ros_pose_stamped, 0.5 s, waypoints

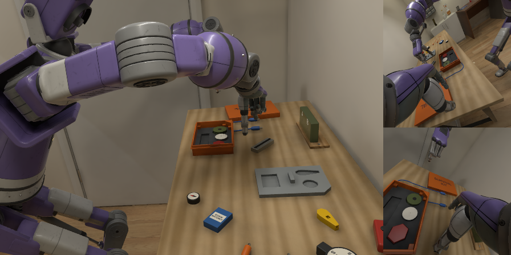R 600 -115 69, 0 0 -100, 61 79 0, 63, tips 15 -7 124, 15 100 126, 6 44 74, -10 40 66. L 585 190 92, 0 0 -100, 15 99 0, 22, tips 16 -21 125, 15 -72 126, 7 -43 74, -10 -40 66. Base. Camera 307 -918 451, 14 90 -41, 97 -20 -11
right_pose: {position: {x: 0.5998, y: -0.1149, z: 0.0686}, orientation: {x: 0.320, y: 0.947, z: 0.001, w: 0.001}}
right_gripper: {position: 0.0633}
right_thumb: {thumb_x: 0.0147, thumb_y: -0.0067, thumb_z: 0.1244}
right_index: {index_x: 0.0147, index_y: 0.0998, index_z: 0.1255}
right_middle: {middle_x: 0.0063, middle_y: 0.0435, middle_z: 0.0739}
right_ring: {ring_x: -0.0098, ring_y: 0.0403, ring_z: 0.0659}
left_pose: {position: {x: 0.5847, y: 0.1901, z: 0.0917}, orientation: {x: -0.077, y: -0.997, z: 0.002, w: 0.001}}
left_gripper: {position: 0.0216}
left_thumb: {thumb_x: 0.0155, thumb_y: -0.0210, thumb_z: 0.1247}
left_index: {index_x: 0.0154, index_y: -0.0720, index_z: 0.1257}
left_middle: {middle_x: 0.0066, middle_y: -0.0431, middle_z: 0.0738}
left_ring: {ring_x: -0.0098, ring_y: -0.0402, ring_z: 0.0659}
base: {forward: 0.0000, left: 0.0000, turn_left: 0.000}

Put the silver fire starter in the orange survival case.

right_pose: {position: {x: 0.6155, y: -0.1384, z: 0.0636}, orientation: {x: 0.475, y: 0.880, z: 0.001, w: 0.000}}
right_thumb: {thumb_x: 0.0148, thumb_y: -0.0066, thumb_z: 0.1244}
right_index: {index_x: 0.0147, index_y: 0.0998, index_z: 0.1257}
right_middle: {middle_x: 0.0063, middle_y: 0.0435, middle_z: 0.0730}
right_ring: {ring_x: -0.0098, ring_y: 0.0405, ring_z: 0.0651}
left_pose: {position: {x: 0.5853, y: 0.1906, z: 0.0925}, orientation: {x: -0.077, y: -0.997, z: 0.001, w: 0.000}}
left_thumb: {thumb_x: 0.0155, thumb_y: -0.0206, thumb_z: 0.1246}
left_index: {index_x: 0.0154, index_y: -0.0711, index_z: 0.1257}
left_middle: {middle_x: 0.0065, middle_y: -0.0433, middle_z: 0.0739}
left_ring: {ring_x: -0.0098, ring_y: -0.0403, ring_z: 0.0651}
